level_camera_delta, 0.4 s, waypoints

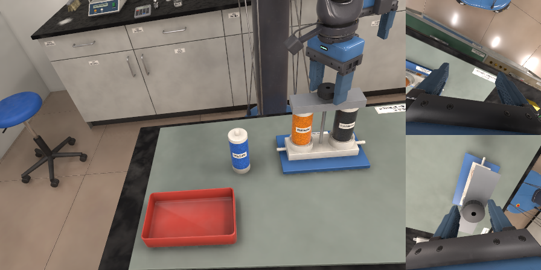R 203 392 525, 0 100 0, -47 0 88, 57. L 362 398 738, 0 100 0, 97 0 24, 94. Camera 594, -11 67 74, 99 17 0

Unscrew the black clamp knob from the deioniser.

R500500500500595500500 L500500500
